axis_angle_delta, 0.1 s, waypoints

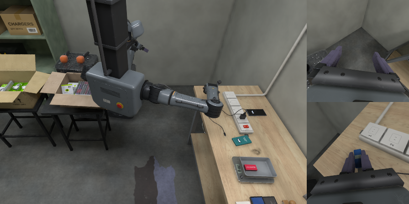R 542 -591 963, 71 -31 -63, -40 -91 0, 23. L 723 164 1099, 69 -33 -64, -43 -91 0, 94. Base. Camera -762 -539 2021, 66 26 -71, 39 -92 3

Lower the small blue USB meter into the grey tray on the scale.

right position: -10.7 -3.1 1.3; rotation: 0.05 0.08 -1.00 10.4; gripper: 1.3
left position: 0.0 0.0 0.0
base: 0.0 0.0 0.0
